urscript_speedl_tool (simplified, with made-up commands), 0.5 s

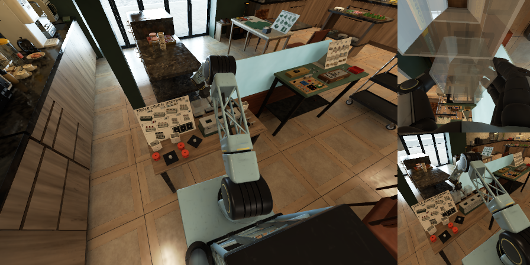R 95 815 968, 38 91 17, -39 0 92, 90, tips 0 -59 176, 30 54 178, 0 54 178, -30 55 178. Base. Camera 937, 0 80 60, 100 0 0

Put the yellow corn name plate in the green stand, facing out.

speedl(in_tool([0.002, 0.027, 0.003, 0.00, 0.00, 0.00]), a=5)
rq_move(129)
set_thumb([0.000, 0.000, 0.000])
set_index([0.000, 0.000, 0.000])
set_middle([0.000, 0.000, 0.000])
set_ring([0.000, 0.000, 0.000])
set_base([0.000, 0.000, 0.000])
